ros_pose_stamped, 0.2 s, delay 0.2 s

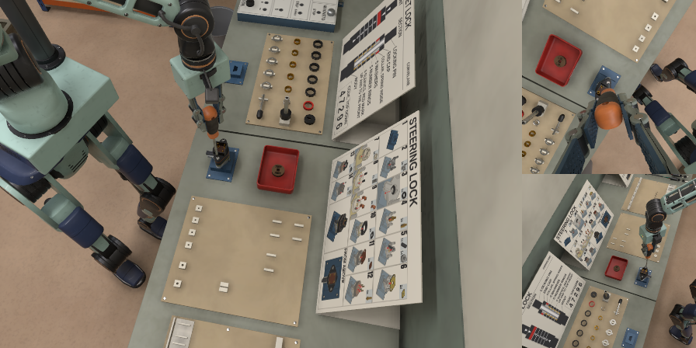R 394 168 1052, -1 0 -100, -43 -90 0, 31. Base. Camera 762 -244 1768, -24 42 -87, 87 50 0
pose: {position: {x: 0.3937, y: 0.1682, z: 1.0524}, orientation: {x: -0.975, y: 0.222, z: 0.003, w: 0.001}}
gripper: {position: 0.0309}
base: {forward: 0.0000, left: 0.0000, turn_left: 0.000}

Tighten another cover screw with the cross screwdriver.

pose: {position: {x: 0.3929, y: 0.1680, z: 1.0477}, orientation: {x: -0.976, y: 0.219, z: 0.003, w: 0.001}}
gripper: {position: 0.0215}
base: {forward: -0.0001, left: -0.0001, turn_left: 0.000}
